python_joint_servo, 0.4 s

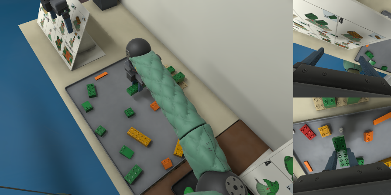R joints 72 19 -83 93 -107 92 -103, 754 93 848, -1 0 -100, -7 -100 0, 30. L joints 67 73 -64 114 85 -97 40, 671 465 996, 0 0 -100, 0 -100 0, 110. Torso joints 666. Camera 383 -284 1594, 41 35 -84, 71 -70 5
right.servo_j([1.258, 0.324, -1.451, 1.631, -1.866, 1.600, -1.791])
right.gripper.move(0.030)
left.servo_j([1.172, 1.268, -1.108, 1.990, 1.490, -1.687, 0.690])
left.gripper.move(0.110)
torso.move(0.666)

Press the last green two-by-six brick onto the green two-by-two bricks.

right.servo_j([1.298, 0.261, -1.438, 1.377, -1.846, 1.567, -1.937])
right.gripper.move(0.021)
left.servo_j([1.172, 1.269, -1.108, 1.991, 1.491, -1.687, 0.690])
